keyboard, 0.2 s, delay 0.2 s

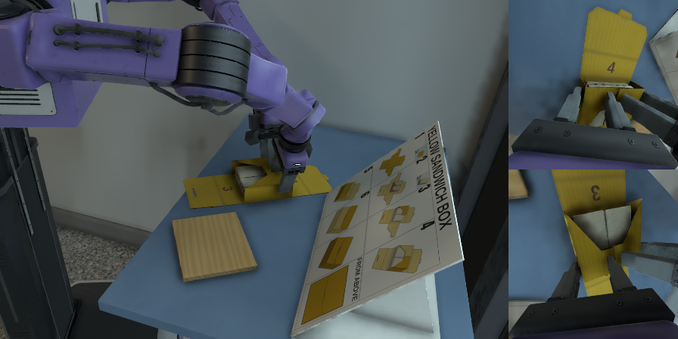R 92 544 841, -9 94 32, -26 -34 91, 50. L 68 547 929, 10 94 -32, 26 -33 -91, 44. Base. Camera 592, 3 53 85, 100 -5 0

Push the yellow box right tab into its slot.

R> f2 x1 L> x1
